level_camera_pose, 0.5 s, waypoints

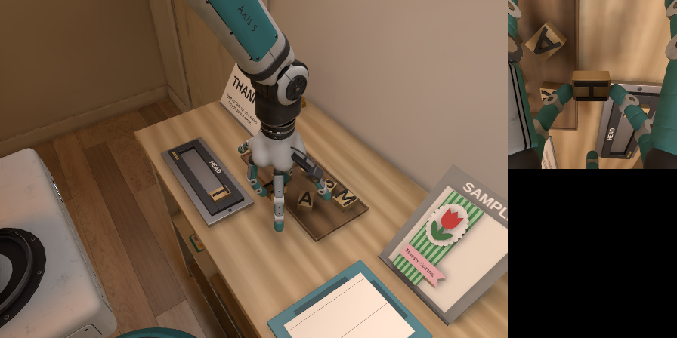R 31 544 473, 0 100 0, -95 0 30, 149, tips 0 -102 141, 96 -31 141, 16 22 151, -69 95 129, -27 -11 151. Base. Camera 630, -2 72 69, 100 2 0
R508636368500600500405500530149t500500500i500500500m500500500r500500500l500500500 B500500500

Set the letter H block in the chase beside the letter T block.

R481637377500600500407500537145m495496498l505503498
